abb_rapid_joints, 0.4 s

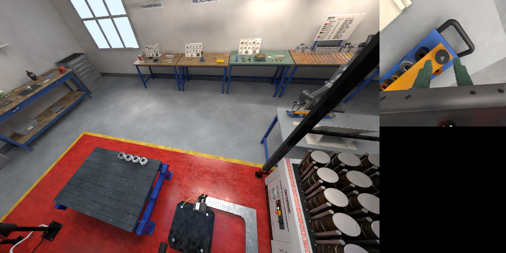R joints 55 44 70 0 66 153, 332 -509 102, 0 0 -100, -49 -87 0, 38. Torso joints 416. Base. Camera 1753 -1349 1317, -59 -25 -77, -25 96 -11
MoveAbsJ [55.4,44.1,69.9,0.3,65.9,153.5], vmax, fine, tool0;
g_MoveTo 37.6;
Set_torso [415.8];
Set_base [0.0,0.0,0.0];

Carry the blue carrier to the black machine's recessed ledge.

MoveAbsJ [55.4,41.7,67.5,0.2,70.9,139.1], vmax, fine, tool0;
Set_base [0.1,0.1,0.0];
